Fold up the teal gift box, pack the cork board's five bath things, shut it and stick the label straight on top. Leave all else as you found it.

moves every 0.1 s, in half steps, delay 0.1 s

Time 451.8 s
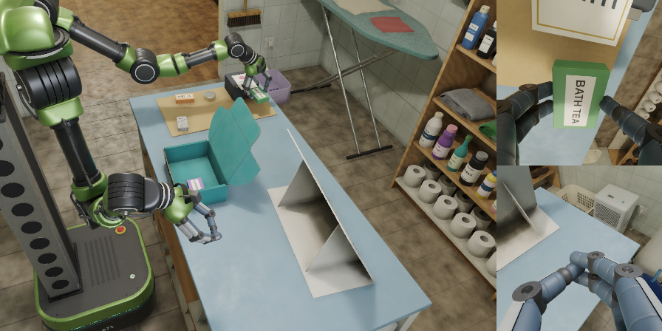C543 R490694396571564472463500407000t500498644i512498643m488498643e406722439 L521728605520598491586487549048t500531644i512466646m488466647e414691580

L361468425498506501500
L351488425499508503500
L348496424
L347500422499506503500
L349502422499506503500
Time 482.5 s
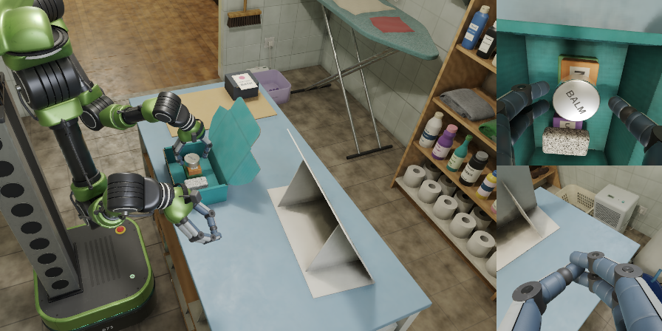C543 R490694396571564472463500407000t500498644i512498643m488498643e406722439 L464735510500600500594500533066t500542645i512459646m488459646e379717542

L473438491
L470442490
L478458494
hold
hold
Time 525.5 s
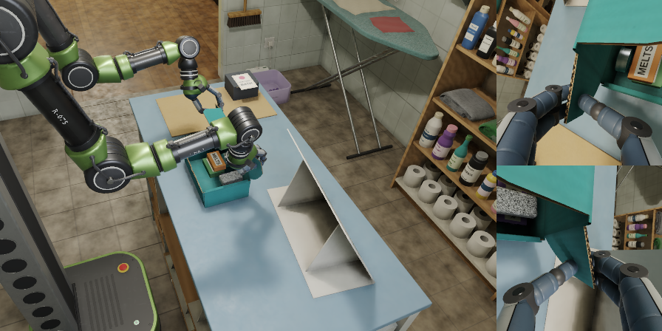C543 R517709477540574554564435542001t500490645i512506646m488510647e426661419 L483710543566574490433552447000t500507644i512491646m488489646e380662520

R464506473543572567500 L478504487438444511500
R463504478541566561500 L479504485445454509500
R464504484538558554500 L482502486457466504500
R463506489539558549500 L485502482461468500500i500504499m500510497
R454508499544574547500 L483504474464454495500
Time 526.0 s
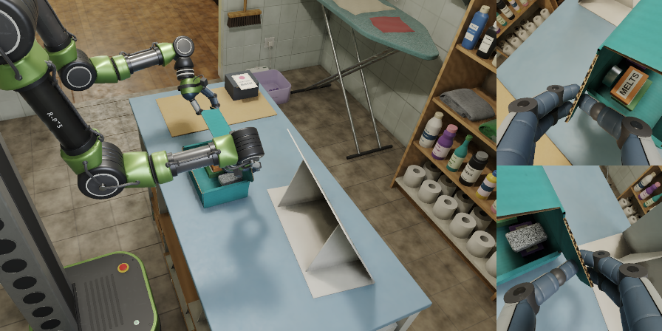C543 R510710472535574558593464488000t500491644i512505645m488510647e422663414 L479711541565574483454521413000t500507644i512493645m488487647e376663521

R447510508547590544500 L482508466466442490500
R454506509538574532500t500506498i500494497m500490496 L484506470475450491500t500494497i500505498m500512495
R470502505
hold
hold
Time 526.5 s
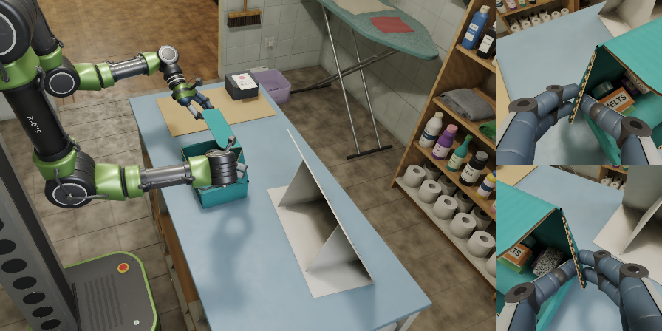C543 R502712473545569557581494442000t500492644i512506646m488509647e408665410 L477711536572569490482505402000t500506644i512492646m488488646e366664515

L502502499
hold
R494500502500502500500 L496500495500498500500
R486498503501512508500 L492498484493484505500
R478496509508526514500 L488496470484468504500
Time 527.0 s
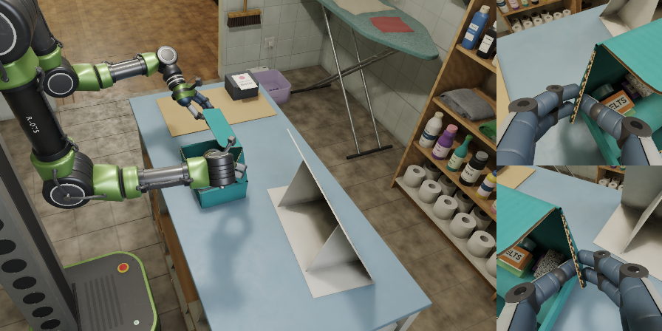C543 R503712473546568557580496441000t500492644i512506645m488509646e408665410 L477711536572569491484504401000t500506644i512492646m488488646e366665514

R470498516521544511500 L490498457476450492500
R464500523538554504500 L489500451471442475500
R460506529552556497500i500492496m500492497 L492504447467442459500t500494498i500507497m500509497
R459512527558548490500 L490510452469450448500
R460522513553528475500 L484522463483472445500
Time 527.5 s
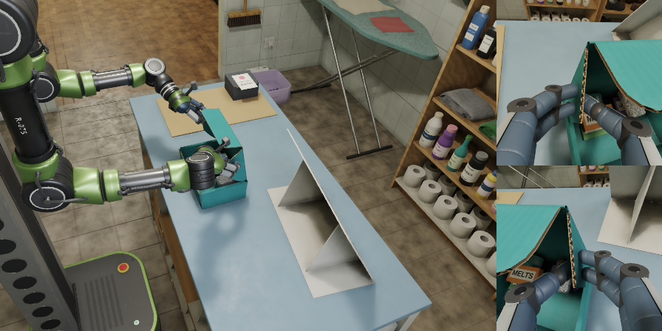C543 R498712477557562554560513421000t500491645i512507646m488507646e395665406 L476711529578562503514487402000t500506644i512491646m488490645e352665507

R463532497543508462500m500495498 L473534476501492442500i500510496m500506498
R463540487533496448500 L468542485516506442500
R463546482527490442500 L463546487524510441500
R464548480522488440500t500509496m500496499 L463548489529512443500
R466550479517486440500 L464552490533512446500
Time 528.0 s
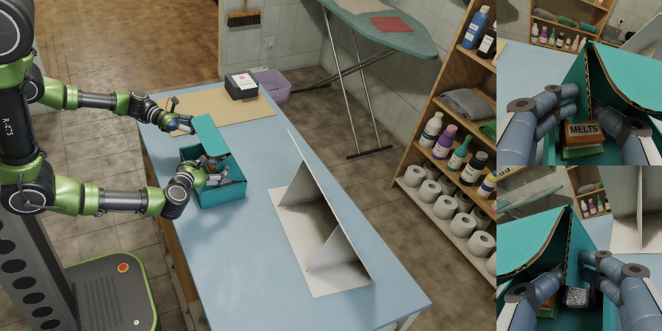C543 R490717478573527562558523422000t500490645i512507646m488507645e389664404 L471717524596528508515477404000t500508645i512491646m488491645e346664504

R474550482515490440500 L469552493534510450500
R480548486511494446500 L474548495532506455500
R486532492506498461500 L483530496523502470500
L490514497
R494502500501498491500
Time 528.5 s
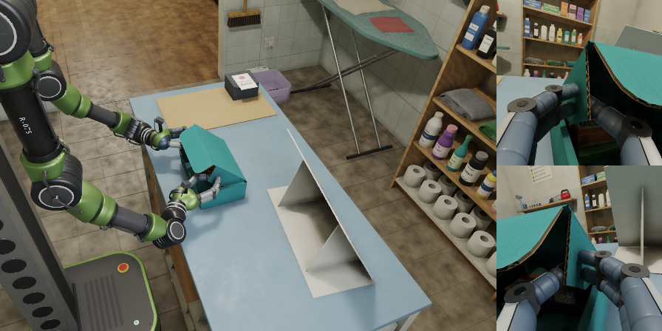C543 R486727474574493567568506427000t500490645i512507645m488507646e404665409 L465726523600493505505494400000t500508645i512491646m488491645e360665511

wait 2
Lt500491496m500505499
Lt500494497i500505497m500503499
Lt500499500i500501500m500501500
Lt500501500i500499500m500499500
Lt500503500i500498500m500498500
Lt500504500i500497500m500496500
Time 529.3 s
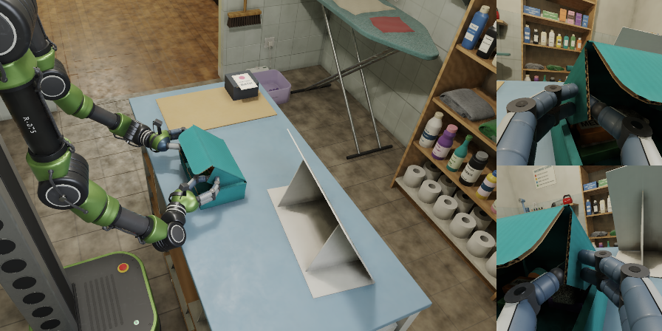C543 R485727474573490567568504427000t500490645i512507645m488507646e406665409 L465727523599491505505496400002t500509645i512490647m488490645e362665512

Lt500507500i500495500m500494500
Ri500490496m500497500 Lt500511500i500489500m500487501
Li500488500m500487501
Li500492500m500488501
Lt500503500i500498500m500497500
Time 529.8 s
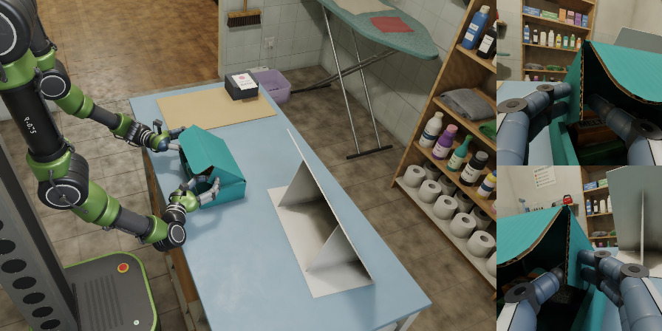C543 R485727474573490568568504427000t500490645i512506645m488508646e406665409 L465727523599491505505496400022t500519645i512481647m488478646e362665512

L491500499m500503500
L473500498m500506500
L453502495499494503500i500501500
L436504495494480511500
L435500498494468524500m500501500
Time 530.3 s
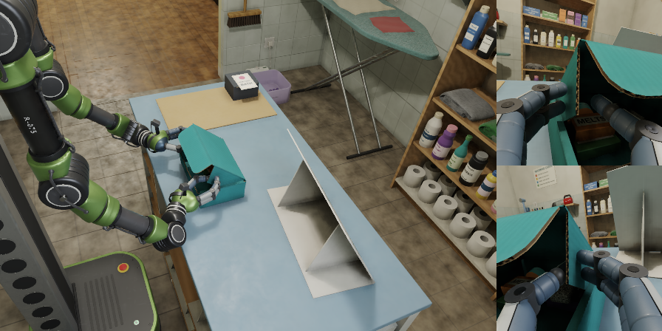C543 R485727474573490568568504427000t500490645i512505645m488508647e406665409 L462727522599491505505496400026t500522645i512478647m488478647e359665510

L449484507505470541500
L467468519519480553500
L482454531528488560500
L486450536532492565500
L489448539536492570500
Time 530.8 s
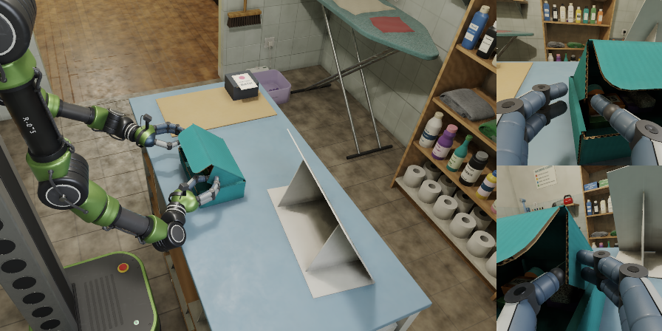C543 R485727474573490568568504427000t500490645i512505645m488508647e406665409 L452725525596518522521507402026t500522645i512479646m488479646e335661497

L489446539537494572500
L497432531544504562500
L507418517549518549500t500503500i500497500m500497500
L519408499554530539500t500504500i500496500m500496500
L527408481555538536500t500503500i500498500m500497500
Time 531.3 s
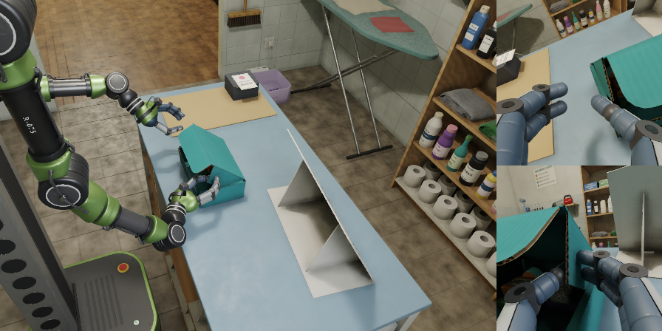C543 R485727474573490568568504427000t500490645i512505645m488508647e406665409 L451713531581550531509542410027t500522645i512479647m488479647e327659497

L531420460556540534500t500507500i500493500m500493500
L534438439556542534500t500503500i500498500m500497500
L536458422556542534500t500510500i500490500m500490500
L535474413554542535500t500502500i500498500m500498500
L534486407554542535500t500509500i500490500m500490500
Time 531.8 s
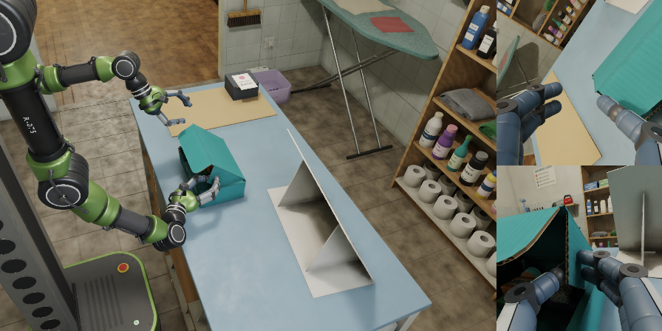C543 R485727474573490568568504427000t500490645i512505645m488508647e406665409 L458698522577556530472572437040t500530645i512472647m488472647e334662507

L534492405554542533500t500507500i500492500m500492500
L534502407543532526500t500507500
L530514413526520518500t500497500i500503500m500503500
L526534440509510512500t500494499
L523552472498504511500t500498500i500502500m500502500
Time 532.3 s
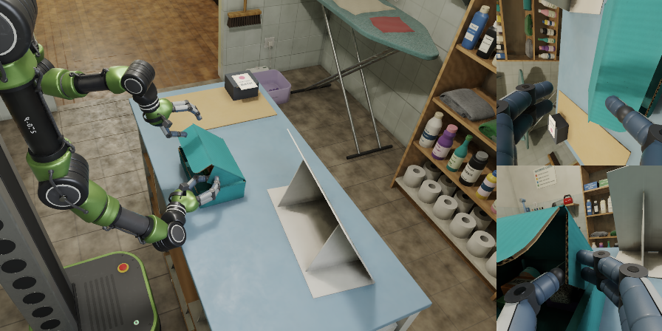C543 R485727474573490568568504427000t500490645i512505645m488508647e406665409 L465697503573561531445579474058t500538646i512463647m488463647e352665511

L518560497494502513500t500495500i500505500m500505500
R498500501 L513558506492500514500t500495499i500504499m500504499
L504542505t500499500i500502500m500502500
L501522502t500496499i500503499m500503499
Lt500490498i500509498m500509498
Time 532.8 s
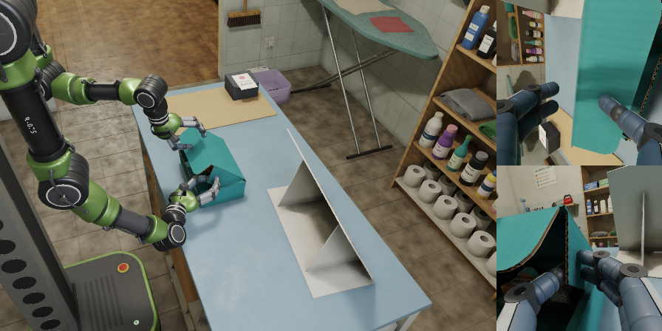C543 R485727474573490568568504427000t500490645i512505645m488508647e406665409 L468708500568568529438574474043t500530645i512470646m488469646e358665510

Lt500482495i500515497m500515497
Lt500502502i500499501m500500501
Lt500509503
Rt500510495i500493496 Lt500514504i500492502
Lt500511502
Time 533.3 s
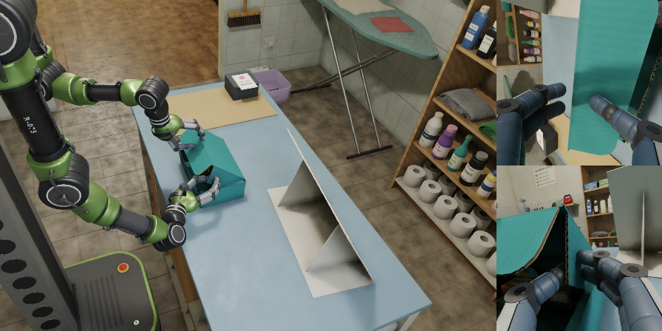C543 R485727474573490568568504427000t500490645i512505645m488508647e406665409 L469709500567568529437573473031t500523644i512475646m488475646e359665509

Rt500508496i500494497m500497499 Lt500508501m500498500
Rt500503499i500498499m500499500
Rt500499500i500501500m500501500
Rt500498500i500502500m500502500 Lt500501500
Rt500497500i500503500m500503500
Rt500496500i500504500m500504500 Lt500499500
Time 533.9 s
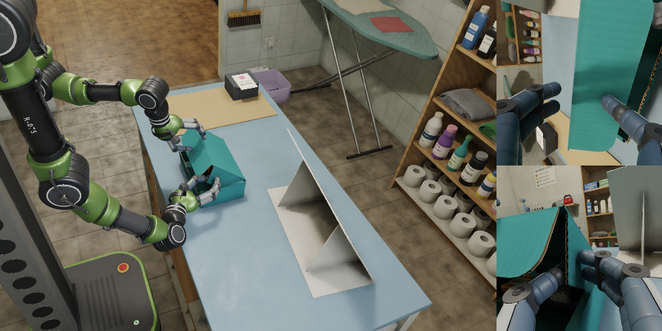C543 R485727474573490568568504427003t500488646i512507645m488510647e406665409 L468709500567568529437573473045t500534646i512471647m488471647e358665510

Rt500489500i500512501m500512500
Rt500491500i500512501m500510500 Lt500498500
Rt500494500i500510501 Lt500498500
Lt500497500
R497498497
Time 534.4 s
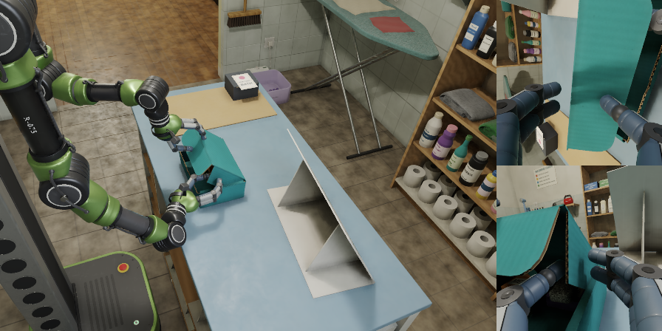C543 R485727474573490568568504427025t500478646i512520646m488520647e406665409 L468709500567568529437573473043t500532646i512471647m488471647e358665510

R486500486
R472504472500502500500 Lt500498499
R458504458495516510500
R453500452491532521500
R467486455482536535500 L498502501
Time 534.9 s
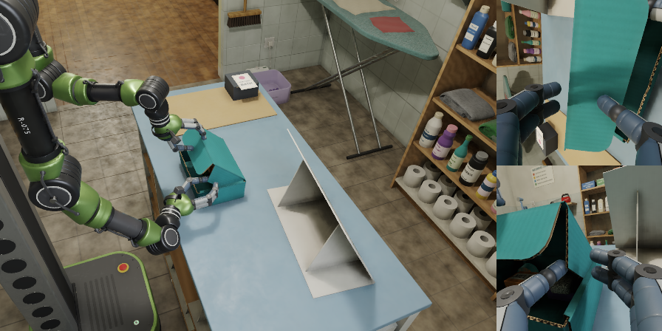C543 R481728470576493565565505424025t500478646i512520646m488521647e401665408 L469709500567568529437573473041t500529645i512471647m488471647e358665510

R487468462473530545500 L498504501t500501500
R507454467467522552500 L499506503
R516448470462518556500 Lt500502501
R521444470461518558500
R528444472461520560500t500502500i500499501m500498500 Lt500502501
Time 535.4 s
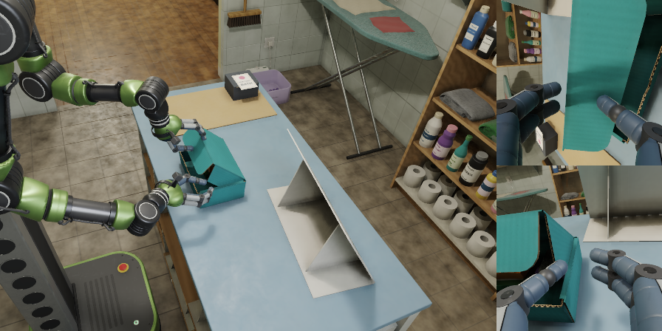C543 R479723462582533547548506413025t500478646i512520646m488521647e374660400 L468710500568568529437573473041t500529645i512471647m488471647e359665509

R563448490468514562500t500504499i500499500m500497499 Lt500502501
R608458513477506563500t500502500m500498500
R646468537486498563500t500505500i500495500m500495500
R657478555489494565500 Lt500501500
R637490586491492566500t500505500m500495500
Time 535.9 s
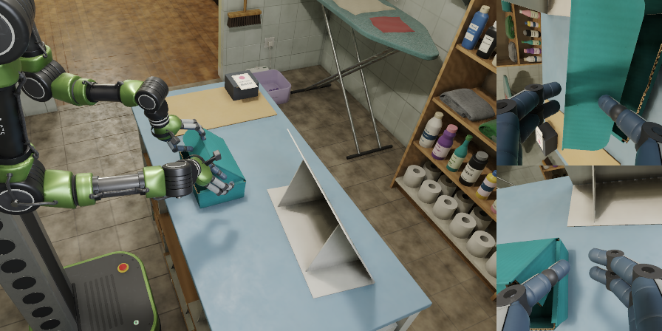C543 R497714463560572535541510409019t500482645i512518646m488517647e384663403 L468710500567568529437573473042t500531646i512471647m488471647e358665510

R602504619492492563500t500505500i500495500m500495500
R559520646492494557500t500505500i500495500m500495500
R527532661495494547500t500505500i500495500m500495500
R498542660495496532500t500505500i500495500m500495500
R477552655t500505500i500495500m500495500 Lt500499500
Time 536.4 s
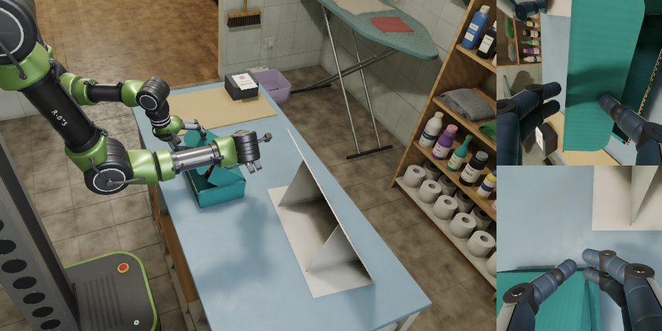C543 R515719492522592533538523410003t500490645i512511647m488510647e431659422 L469710500567568529437573473043t500531646i512471647m488471647e358665510

R456566646500498506500t500505500i500495500m500495500
R440576637i500495500m500495500
R442578598t500505498i500496498m500496498 Lt500499499
R453572551t500512494i500491496m500490496
R467552509t500517491i500487494m500487493
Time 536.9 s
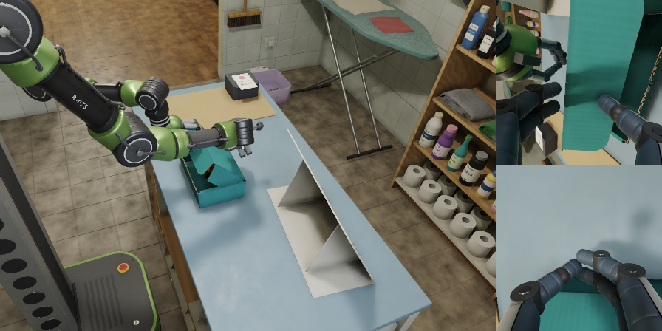C543 R507732517519593533538524411000t500495645i512505646m488505646e438654434 L469710500567568529437573473042t500530645i512471647m488471647e358665510

R475528491t500519489i500485493m500484492
R482510488 Lt500501500
R489500494m500486493
Rt500515491 Lt500501501
hold
